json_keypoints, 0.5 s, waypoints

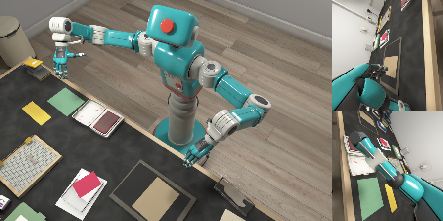R 383 -295 136, 0 1 -100, 87 50 1, 58, tips 80 1 21, 14 69 82, 2 70 83, -8 71 80, -19 69 67. L 390 294 91, 17 15 -97, -82 57 -5, 63, tips 10 8 81, 14 -69 82, 3 -70 83, -8 -70 81, -18 -69 67. Camera 748 438 872, -47 -35 -81, -59 81 0
{"right": {"points": [383.1, -295.7, 256.0, 349.2, -314.2, 135.8, 417.1, -275.1, 136.2], "thumb": [80.4, 1.1, 20.9], "index": [13.9, 68.5, 82.4], "middle": [2.4, 70.1, 82.6], "ring": [-7.9, 70.7, 80.3], "little": [-19.2, 68.5, 67.3]}, "left": {"points": [369.5, 275.8, 208.2, 355.7, 317.8, 89.2, 424.1, 270.3, 93.6], "thumb": [10.3, 7.7, 80.9], "index": [14.2, -69.4, 82.0], "middle": [2.6, -70.2, 82.8], "ring": [-7.8, -69.7, 80.6], "little": [-18.1, -68.5, 67.5]}}

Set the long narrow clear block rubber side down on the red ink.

{"right": {"points": [383.1, -295.7, 256.0, 349.2, -314.1, 135.8, 417.1, -274.9, 136.3], "thumb": [81.0, 0.2, 21.0], "index": [13.9, 69.9, 82.5], "middle": [2.7, 70.9, 82.6], "ring": [-8.3, 70.2, 80.3], "little": [-18.6, 68.6, 67.6]}, "left": {"points": [379.4, 416.6, 173.3, 346.5, 456.3, 57.2, 427.4, 436.0, 57.2], "thumb": [10.5, 7.6, 81.1], "middle": [2.9, -70.0, 82.1], "ring": [-7.8, -69.8, 80.6], "little": [-18.1, -68.6, 67.6]}}
